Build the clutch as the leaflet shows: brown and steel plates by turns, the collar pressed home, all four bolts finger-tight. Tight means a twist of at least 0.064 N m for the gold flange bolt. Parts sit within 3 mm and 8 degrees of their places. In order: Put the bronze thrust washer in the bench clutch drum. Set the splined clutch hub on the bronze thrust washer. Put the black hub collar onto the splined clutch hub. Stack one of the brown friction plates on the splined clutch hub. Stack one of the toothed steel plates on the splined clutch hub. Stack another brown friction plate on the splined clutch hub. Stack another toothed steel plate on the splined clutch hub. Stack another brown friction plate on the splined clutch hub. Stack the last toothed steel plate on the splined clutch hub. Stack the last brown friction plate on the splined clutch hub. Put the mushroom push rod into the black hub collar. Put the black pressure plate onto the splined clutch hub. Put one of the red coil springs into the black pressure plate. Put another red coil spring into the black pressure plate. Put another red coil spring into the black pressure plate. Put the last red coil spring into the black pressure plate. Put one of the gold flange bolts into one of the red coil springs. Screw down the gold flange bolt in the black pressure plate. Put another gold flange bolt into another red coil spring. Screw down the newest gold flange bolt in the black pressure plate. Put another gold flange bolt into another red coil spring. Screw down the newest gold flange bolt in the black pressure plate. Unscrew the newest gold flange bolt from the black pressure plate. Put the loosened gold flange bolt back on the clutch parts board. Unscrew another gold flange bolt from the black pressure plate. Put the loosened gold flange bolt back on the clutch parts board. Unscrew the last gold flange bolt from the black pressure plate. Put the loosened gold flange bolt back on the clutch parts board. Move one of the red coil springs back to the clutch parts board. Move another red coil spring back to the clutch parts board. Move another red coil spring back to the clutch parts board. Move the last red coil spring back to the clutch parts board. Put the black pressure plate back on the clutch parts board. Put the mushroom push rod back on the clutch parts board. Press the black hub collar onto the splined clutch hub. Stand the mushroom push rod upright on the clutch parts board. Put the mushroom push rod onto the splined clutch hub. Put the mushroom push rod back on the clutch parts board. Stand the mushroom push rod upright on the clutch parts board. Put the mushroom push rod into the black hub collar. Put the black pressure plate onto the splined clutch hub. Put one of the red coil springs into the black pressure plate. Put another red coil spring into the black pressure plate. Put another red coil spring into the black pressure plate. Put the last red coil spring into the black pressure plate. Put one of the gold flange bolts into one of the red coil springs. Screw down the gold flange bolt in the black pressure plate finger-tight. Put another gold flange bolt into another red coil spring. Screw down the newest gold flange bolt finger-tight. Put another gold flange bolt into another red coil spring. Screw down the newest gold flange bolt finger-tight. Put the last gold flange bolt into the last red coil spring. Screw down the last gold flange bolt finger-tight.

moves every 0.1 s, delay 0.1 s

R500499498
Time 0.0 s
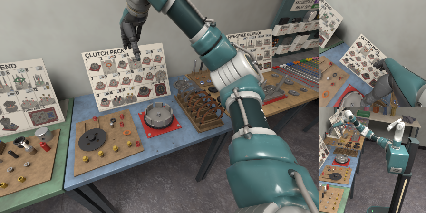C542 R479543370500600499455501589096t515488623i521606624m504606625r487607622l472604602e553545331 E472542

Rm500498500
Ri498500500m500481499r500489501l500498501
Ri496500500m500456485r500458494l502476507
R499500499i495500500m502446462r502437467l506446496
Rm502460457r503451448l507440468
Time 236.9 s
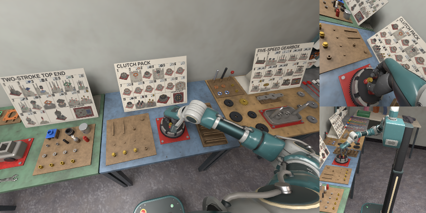C553 R517655338502600500419502559009t515530624i515563625m507544567r490541560l478540554e603596279 E489553

R501499500499456501500m499499504r500500502l501499504
R500499500499456501500m499499504r500500502
R499499498499452501500r500500502l500500502
R498499498499447500500m500501502r500500502
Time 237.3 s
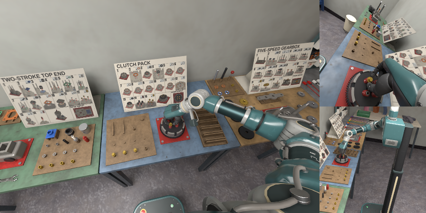C553 R518655339501600500400501506008t515530624i515564625m506542571r490541563l479539558e600591287 E489553

R498499499499444500500r500500502l500500501
R499500499499443499500
R499500499500443499500m500501501r500499501e459494533
R499500498499446499500r500499501
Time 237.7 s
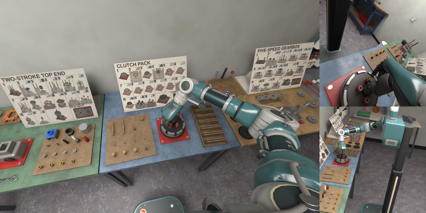C553 R518656338500600500434500425009t515530624i515564625m506543573r490541565l478539559e582592303 E489553

R500499499499464499500
hold
hold
R500500498500500499500
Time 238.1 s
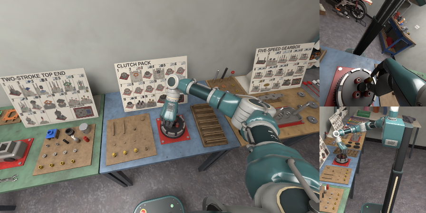C553 R518655338500600500471500404009t515530624i515564625m506544574r490540566l478539559e576591307 E489553

hold
hold
R498500499501501500500t500505500i500496500
R499500499501502500500
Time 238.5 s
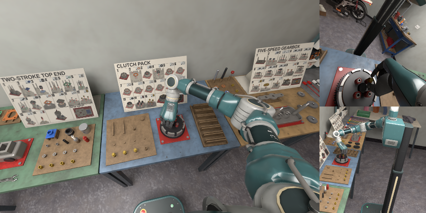C553 R518656338500600500471500404009t515530624i515564625m506544574r490540566l478539559e576591307 E489553

R500499499500504500500t500505500i500495500
R499499499500508500500t500504500i500495500e505498499
R499500498500518500500i500495500
R500500499501529500500t500503499i500498499
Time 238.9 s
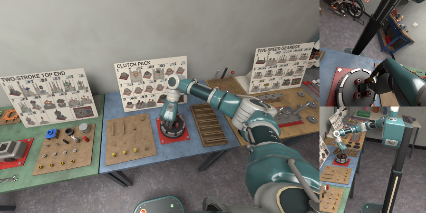C553 R517655338500600500462500408002t515535625i516559626m506544574r490540566l478539559e579591306 E489553

R500500499501540500500t501507497i501494497m500500499r500500499l501500499
R500500499500548500500t502512496i502490496m500500497r500500497l501500497
R500500499500551501500i502489496e537497472
R500500499501551501500m500500497r500500497l501500497
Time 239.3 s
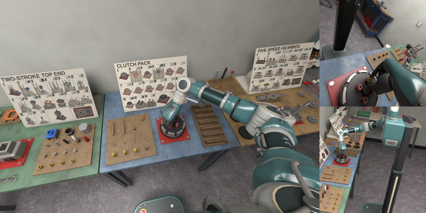C553 R518656338501600499415501447000t514536624i516558625m506544572r490540564l479539558e592591295 E489553

R499500499501550501500m500500497r500500497l501500498
R499500499501548501500t503510497m500500497l501500498
R499499498501546501500m500500497r500500497l500500498e520498477
R499499498501544500500e511513474
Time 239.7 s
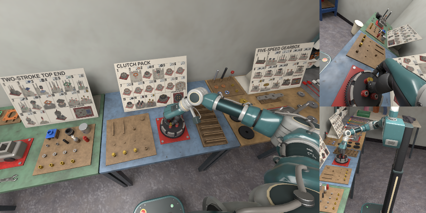C553 R518656339501600499401501517000t514536624i516558625m506544569r490540561l479539555e603589285 E489553

R498499498501544500500m500500497r500501497l500500498e501532467
R499500499501547500500e491544464
R500499499501550500500m500500497r500501498l500501498
R499499499501552500500
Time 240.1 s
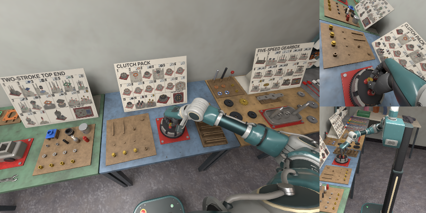C553 R517656338500600499427501568000t514536624i516558625m507544566r490540558l479539553e601601275 E489553

R499499500502552499500
R499499499501553499500m500501498r500501499l500501499
R499499499501553499500
R499499499501553499500
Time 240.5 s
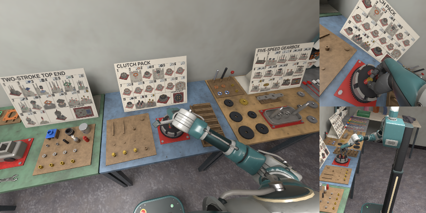C553 R518656338500600499495501600001t515536624i516558625m507545564r490541557l478541551e587618268 E489553

R499499499501544499500t503511497i501490497r499502499l500501500
R499499499500525499500
hold
hold
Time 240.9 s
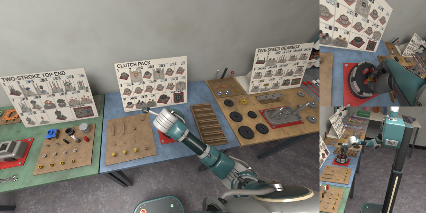C553 R518656338500600500553500585001t515536624i516558625m507545562r490543556l478542551e568629267 E489553

hold
R499499499
hold
R500498499
hold
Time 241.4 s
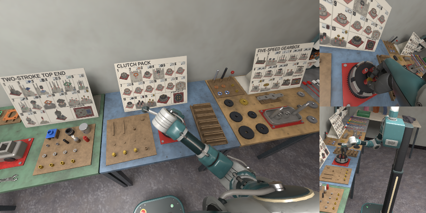C553 R518656338500600500553500585001t515536624i516558625m507545562r490543556l478542551e568629267 E489553

hold
hold
R499499499500497500500t501507498i501494498
R499499499500491500500t500501500i500499500
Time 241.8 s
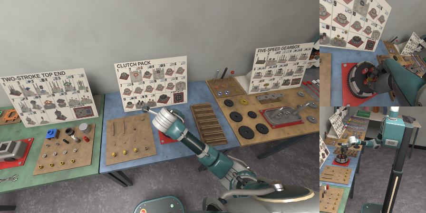C553 R518656338500600500552500585001t516536624i516558625m507545562r490543556l478542551e569628267 E489553

R500498499500473500500t500499500i500501500e534486500
R500498499500454500500t500499500i500501500
R500499499500445500500t500498500i500502500
R500499499500444500500t500498500i500503500e556457508
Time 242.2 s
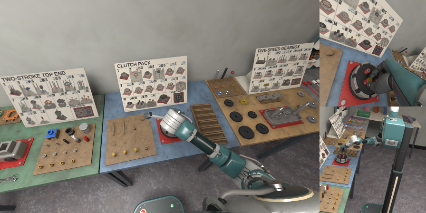C553 R518655339501600500517500599004t516534625i516560626m507545562r490543556l478542551e581623267 E489553

R499499499500445500500t499496499i499504499
R498499498499446500500m500500501r500499501l500500501
R499499498499449501500i500502500m500499505r500498504l501498503e525455523
R499499499500452501500m500499504l501497504e516457528
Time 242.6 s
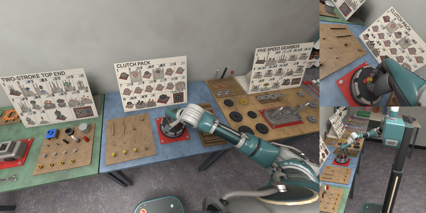C553 R518655338502600500439502580009t515530624i515564625m507545562r490543556l478542551e599605273 E489553

R500499500500455501500m500499507r500499506l500499503e507462530
R501499501499456501500m500500503l500500502
R501499500499456500500m500500502r500500502l501500502
R499499498499452500500m500500502r500500502l501500502
